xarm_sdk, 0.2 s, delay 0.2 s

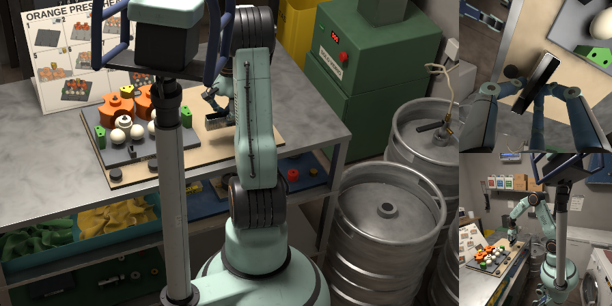R 420 -117 101, 0 0 -100, 100 -5 0, 16, tips 0 -24 146, 6 10 142, -6 10 141. Base. Camera -1016 544 1444, 66 -31 -69, -39 -92 4
arm.set_servo_cartesian([419.7, -116.6, 100.8, 179.7, -0.3, 86.8])
arm.set_gripper_position(94)
arm.move_thumb(0.0, -23.7, 146.1)
arm.move_index(5.8, 10.5, 141.6)
arm.move_middle(-5.9, 10.5, 141.2)
base.move(0.0, 0.0, 0.0)

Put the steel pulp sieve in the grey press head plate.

arm.set_servo_cartesian([422.7, -60.2, 169.1, 181.1, -0.2, 87.8])
arm.set_gripper_position(5)
arm.move_thumb(0.0, -6.7, 139.1)
arm.move_index(0.8, 0.5, 136.6)
arm.move_middle(-3.0, 1.4, 137.2)
